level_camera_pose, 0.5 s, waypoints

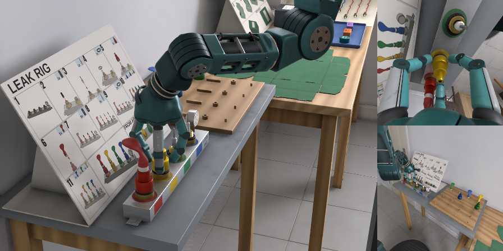R -60 549 989, 0 100 0, 87 0 -49, 40, tips 0 -28 152, 24 14 153, -25 14 153. Base. Camera 605, 0 43 90, 100 0 0
R485637497500600500587500451040t500500500i500500500m500500500 B500500500

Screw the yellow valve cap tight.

R485637497500600500599500513040t500501500
